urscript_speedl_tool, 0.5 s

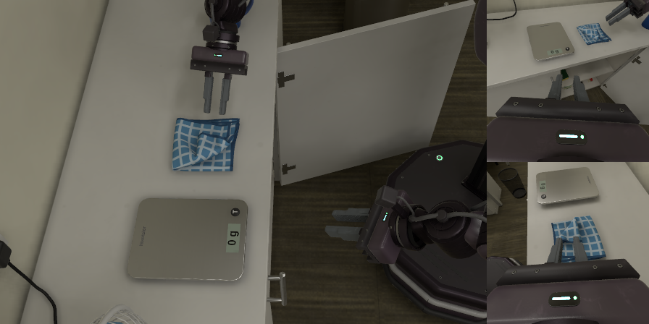R -135 924 740, -16 64 -75, -98 -5 17, 21. L 87 876 440, -73 57 37, 45 0 89, 21. Camera 1734, -7 84 55, 100 8 0

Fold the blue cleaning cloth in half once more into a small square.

speedl(in_tool([0.000, 0.007, -0.010, 0.01, 0.01, 0.09]), a=5) # right
rq_move(206) # right
speedl(in_tool([0.000, 0.000, 0.000, 0.00, 0.00, 0.00]), a=5) # left
rq_move(205) # left
